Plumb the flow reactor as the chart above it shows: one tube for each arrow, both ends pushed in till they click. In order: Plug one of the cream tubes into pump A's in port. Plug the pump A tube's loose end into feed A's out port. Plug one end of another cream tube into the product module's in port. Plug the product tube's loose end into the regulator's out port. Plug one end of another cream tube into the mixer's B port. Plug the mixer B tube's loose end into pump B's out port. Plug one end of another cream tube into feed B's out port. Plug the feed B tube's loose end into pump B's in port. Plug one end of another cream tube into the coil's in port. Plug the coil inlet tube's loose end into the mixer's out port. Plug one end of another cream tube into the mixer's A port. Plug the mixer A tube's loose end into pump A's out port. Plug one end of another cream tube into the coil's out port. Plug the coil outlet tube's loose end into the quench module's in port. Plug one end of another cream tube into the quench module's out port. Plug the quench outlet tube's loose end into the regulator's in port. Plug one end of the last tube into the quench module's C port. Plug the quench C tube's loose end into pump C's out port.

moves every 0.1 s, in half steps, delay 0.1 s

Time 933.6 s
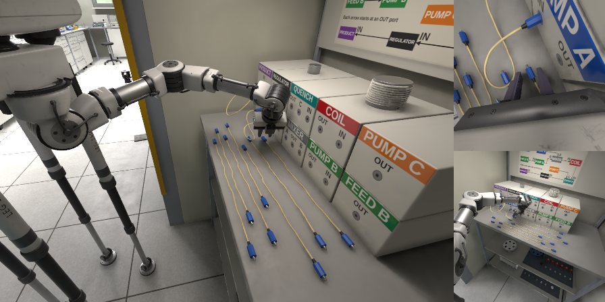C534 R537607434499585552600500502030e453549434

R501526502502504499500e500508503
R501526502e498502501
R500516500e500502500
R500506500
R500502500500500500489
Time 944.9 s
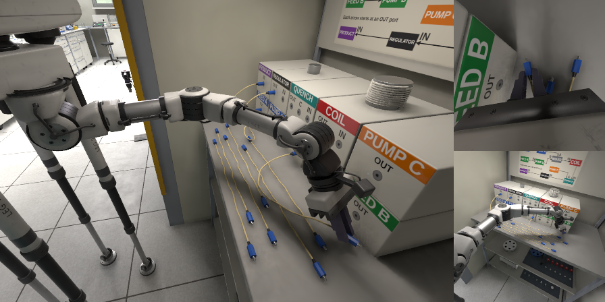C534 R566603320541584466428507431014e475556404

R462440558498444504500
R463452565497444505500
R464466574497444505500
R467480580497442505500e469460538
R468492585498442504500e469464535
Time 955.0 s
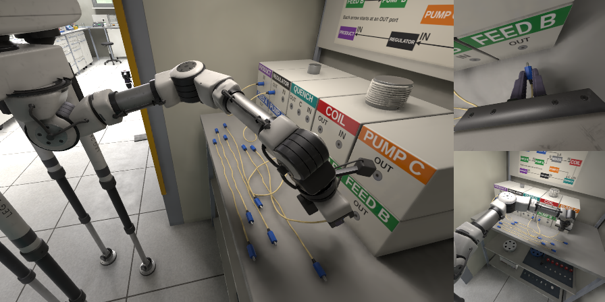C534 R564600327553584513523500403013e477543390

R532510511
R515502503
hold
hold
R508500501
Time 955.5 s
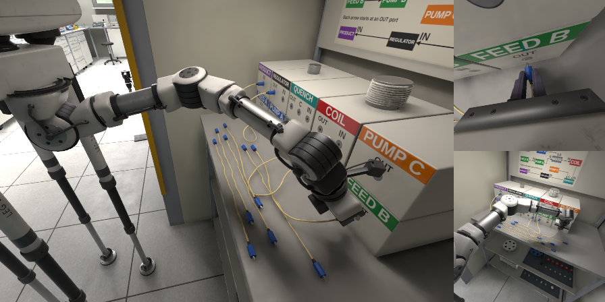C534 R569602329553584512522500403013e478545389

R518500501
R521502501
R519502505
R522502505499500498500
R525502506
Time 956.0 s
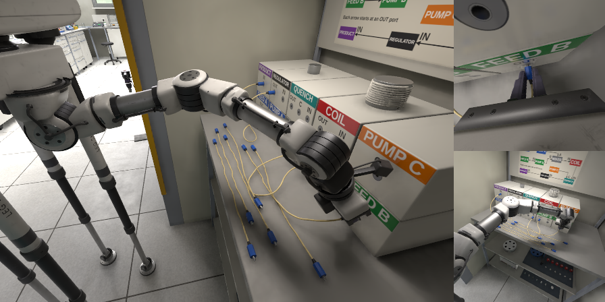C534 R572602329552584512523500403013e479546386

R521502504
hold
hold
R510502503
R503502500499502496514
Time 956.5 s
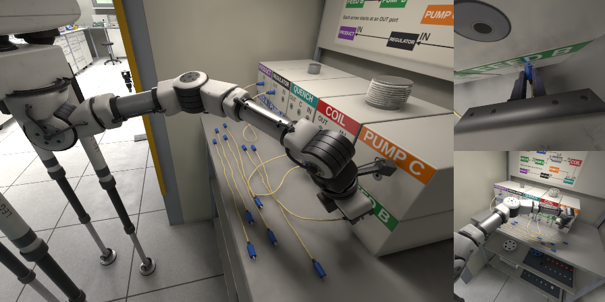C534 R573602329552585512523500403013e479547386

R503502500499500496513
hold
hold
hold
hold
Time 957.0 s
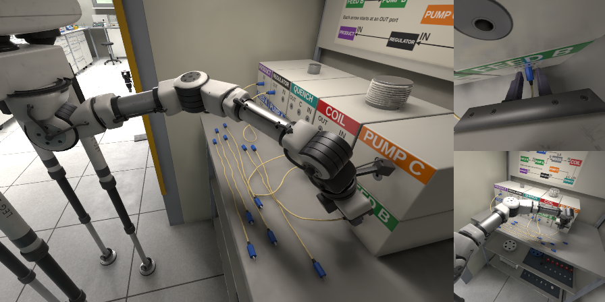C534 R573602330553584512523500403026e479547387

hold
hold
hold
R489482499
R473464501500500500503e489468519
R441450516500496500500e480450542
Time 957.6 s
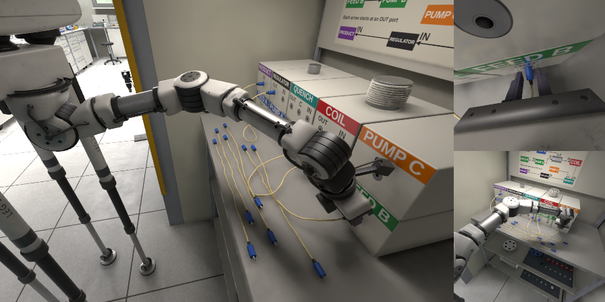C534 R572599329553584512523500403026e478544389

R415452534500490500500e470448562
R411466553500472500500e469456558
R424482568500454503503
R439496581500444503495e486500540
R451500590500442503500e489510537
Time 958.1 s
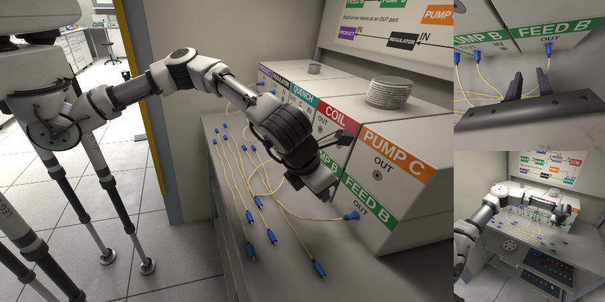C534 R553591340550584522541499409029e472534400

R462504597498442501500
R467504600500442500500
R468504602501442502500
R469502599500442503500e482496529
R469502599498444501500e480488529
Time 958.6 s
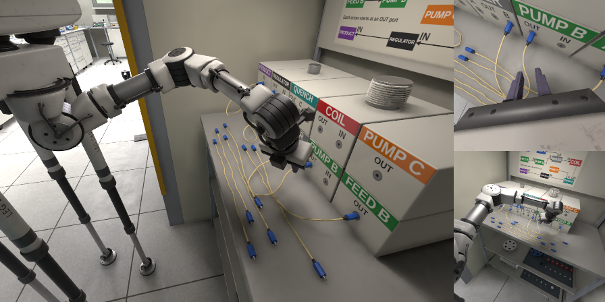C534 R542591368530584545584499446024e467536412

R468502597500444500500e478484527
R467502600501444502500e480492529
R469502599500444503500e481502531
R469504599498444501500e479504532
R470506598500446500500
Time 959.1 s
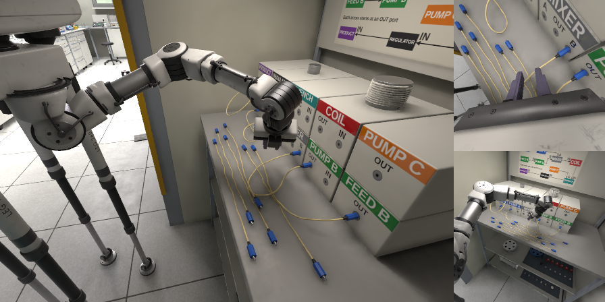C534 R534592391506585553599500490024e462534419

R468518597500454500500
R469536593500466500500
R478554569500482500500e481522533
R489562537
R495552517
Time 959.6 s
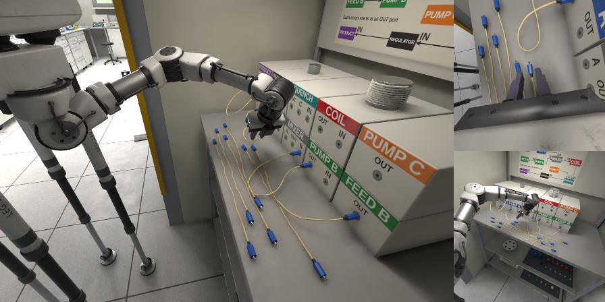C534 R526599415487585551597500526024e455538429

R499538506
R500518500
hold
hold
R500500500
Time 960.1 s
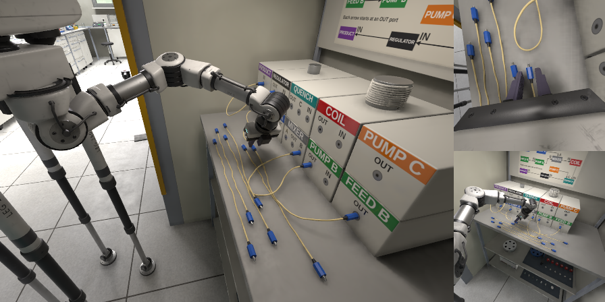C534 R525607417487585551597499526024e455542430

R500502500500500500495
R498514501501502502500
R500524503501504502500
R500524503500504500505
R500516500
R500508500
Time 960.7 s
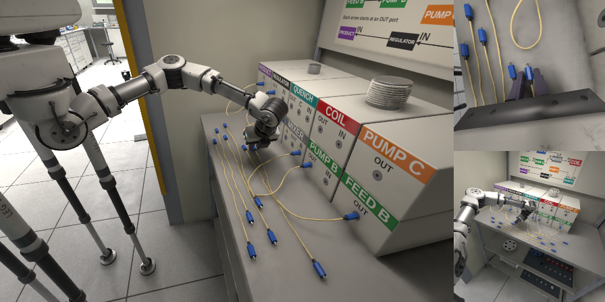C534 R525612418488585552597500524019e455545431

R500504500500500500481
hold
hold
hold
hold
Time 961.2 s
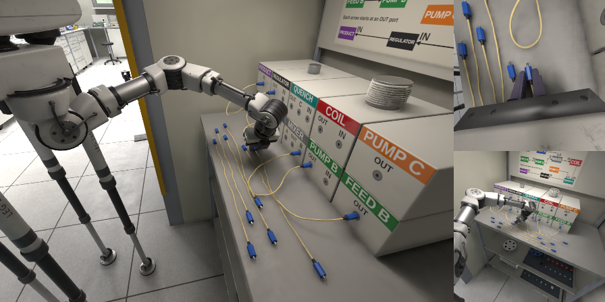C534 R525612418488585552597500524013e455545431

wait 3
R496488498
R491474492e494478499
R479462481500510500500
R467454468498522501500
R453448453498538501500
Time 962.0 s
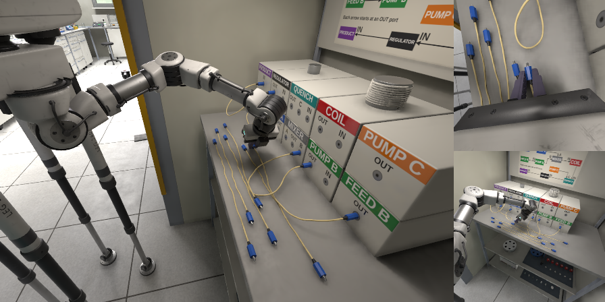C534 R523608416489585552598500521013e454541431

R444444442501550502500e455450520
R442448434501556502500e457448514
R446454425500556500500e462456510
R449460420498556501500e471468505
R454464414498556501500e481476502
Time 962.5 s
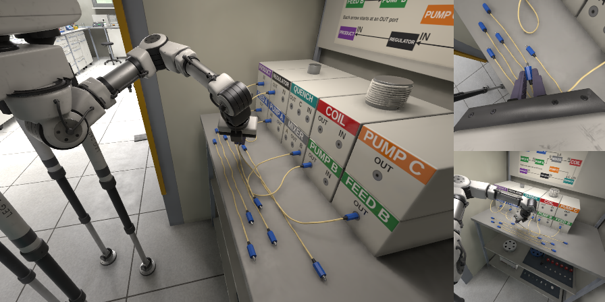C534 R508593398515584551596500472013e441527436

R468472408500556500500e499488496
R487478403500558500500e523524494
R517488405498558501500e538538487
R541498411498556501500e541526478
R562506420500556500500e538518475
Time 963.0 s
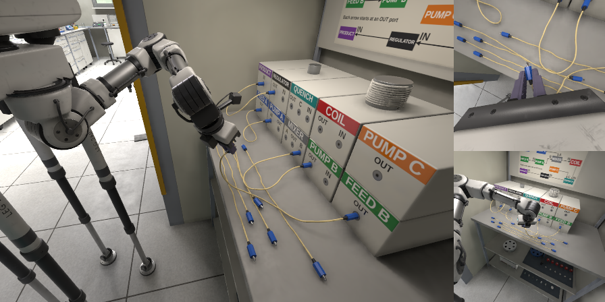C534 R505587373538585536569500427013e447531433

R572512430500558500500e533524481
R583516444499558498500e527534489
R592520455499554498500e525536490
R605528468499534498500e535536477
R616536479e547534460
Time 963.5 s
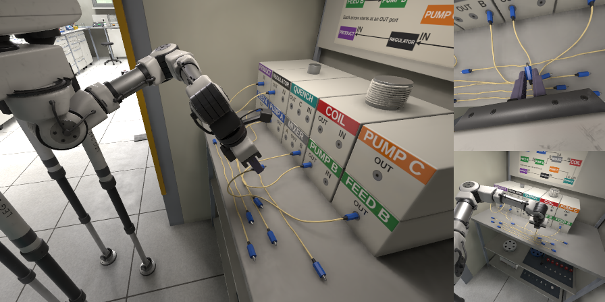C534 R524590358550585516529501404013e454537430

R623542491499502498500e549536453
R622544503e545540454
R603536510e536536461
R577526513e526524469
R551516513e517514479
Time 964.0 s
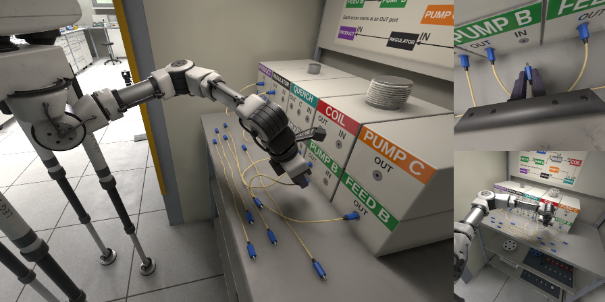C534 R556601356551585512523500403013e467547417

R533508509e510510487
R516504508e503508498
hold
hold
hold
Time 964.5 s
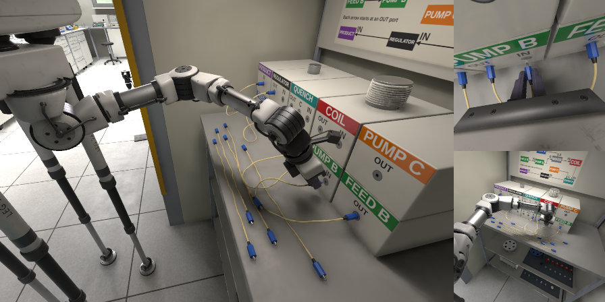C534 R562603358552585512523500403013e468549416

R508500501
R517498502
R520498502501502502500
R520500502
R521500504
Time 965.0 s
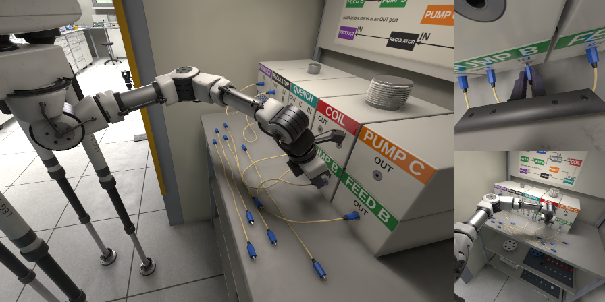C534 R565602358551585512522501403013e469550413

R524502504500500497500
hold
hold
R508500501
R506500501499500496514
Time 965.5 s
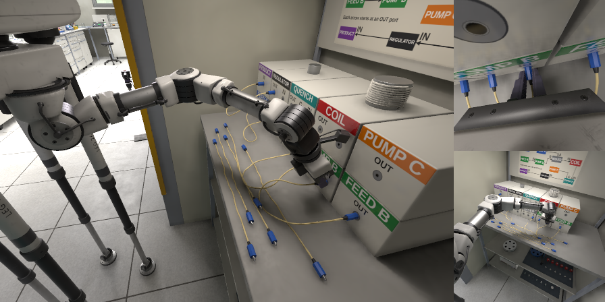C534 R566602359550585513523501403013e470550412

R504500499500500497513
hold
hold
R500500500499500498500
hold
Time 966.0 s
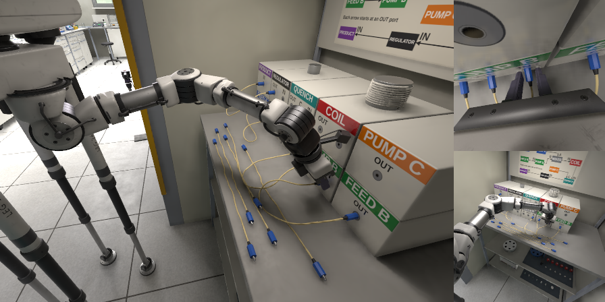C534 R567602359551585513523501403026e470550412

hold
R500500500
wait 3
R489482496
R478464489500502500503e492476506
R462454474500514500500e486468514
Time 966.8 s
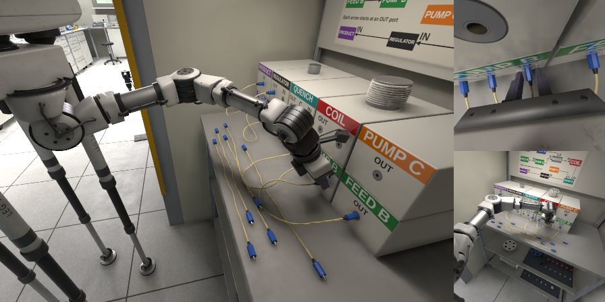C534 R565600358552585512523500403026e469548413

R450458460500528500500e480474523
R450470453500540500496e480488529
R457482450500550500500e484498525
R463490447501554502500
R468494444500556503500
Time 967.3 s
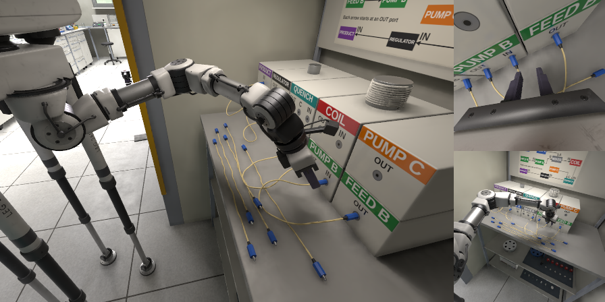C534 R555592348554584498495501400024e465544419

R474496439498556501500
R481500438500554500500e506522498
R487502436500554500500e515518483
R493504434500554500500e518526478
R496504434498554501500e524530469
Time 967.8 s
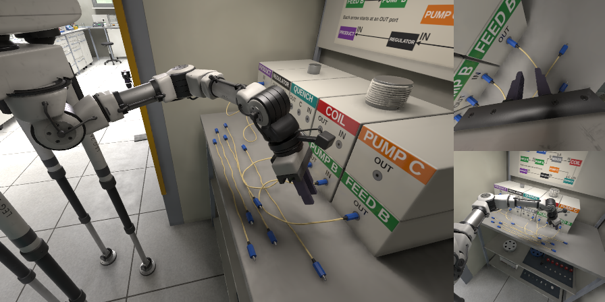C534 R548591332545585472447501415024e466549419

R498504433498556501500e526530462
R499506434500556500500e530526451
R499512434500554500500
R500522439500554500500
R499534447500550500500
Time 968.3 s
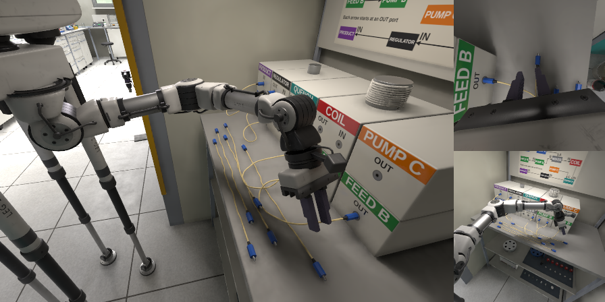C534 R548593314525585454412500452024e473557407

R498550458499532498500
R498562471e506530482
R500554484
R501536494
R500518500
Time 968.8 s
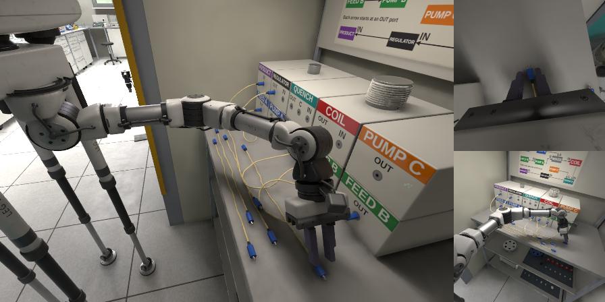C534 R548606304513585449403500475024e477567398

hold
hold
R500500500
R500502500500500500495
R500512503
R500520503501498502500
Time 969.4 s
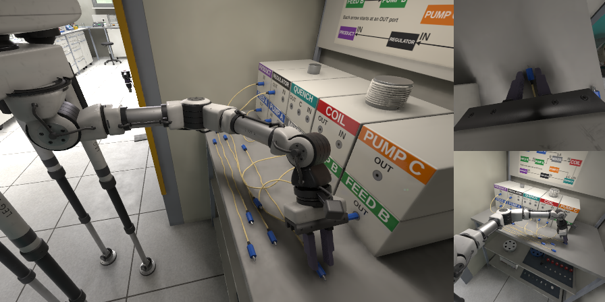C534 R548608304514585449403500475024e477568399

R500520503501496502505
R501516502500498500500
R501510502
R501504502500500500481
hold
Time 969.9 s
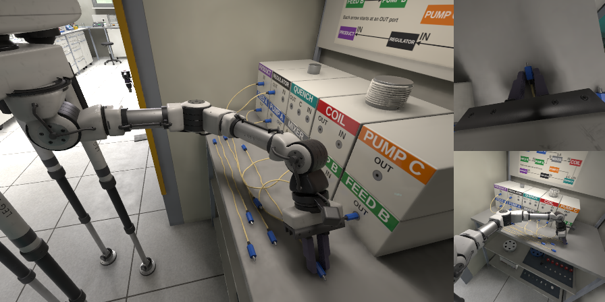C534 R548612305514585449404500473019e477570399

hold
hold
hold
hold
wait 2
R496488501
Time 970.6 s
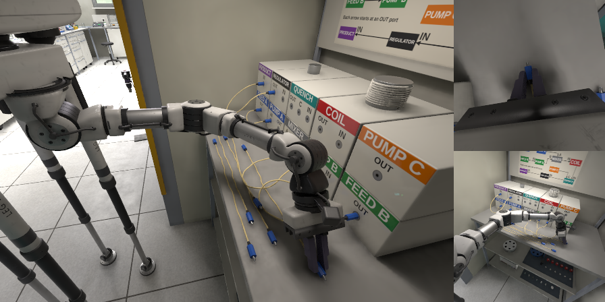C534 R548612305514585449404500473013e477570399

R491472502500498500500
R478456505500488500500e495468522
R465446507500474500500e487454541
R452436513499460498500
R440430517499448498500
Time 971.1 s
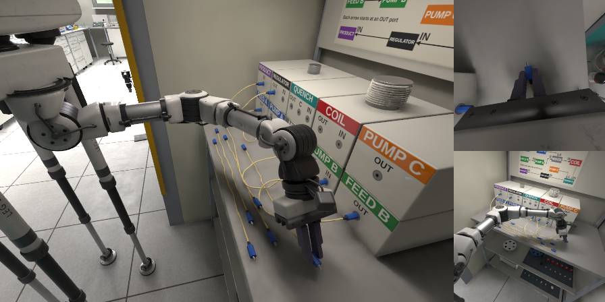C534 R541600306523585452410500456013e474561407

R435428518500442500500
R438428521500440500500e474416528
R444426529500440500500e472412520
R450424540498442501500e470416514
R464426551498442501500
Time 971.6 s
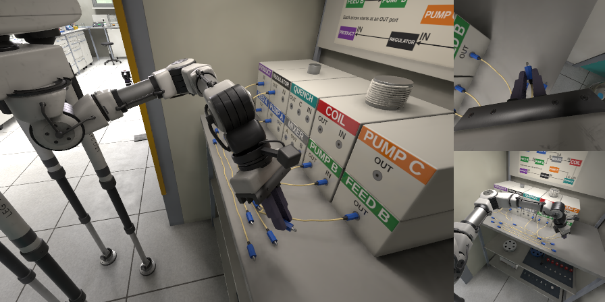C534 R525580314546584471445501416013e466539415

R479430560500440500500e478452507
R498438571500440500500e487474506
R515446577500440500500e495492504
R538462580500438500500e503504498
R555482576500442500500e507502489
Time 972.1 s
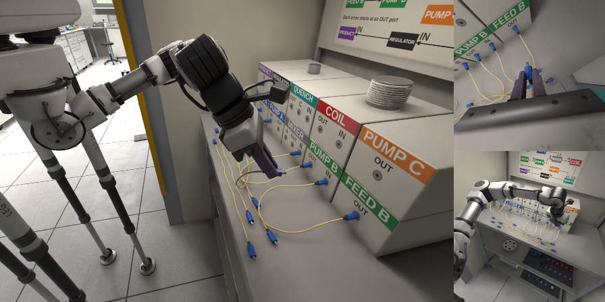C534 R525565332555584499497500400013e462533417

R575502576500454500500e505502493
R590514574500468500500e506510498
R601520576500484500500e507520502
R606522572e508526501
R595520555e510526497
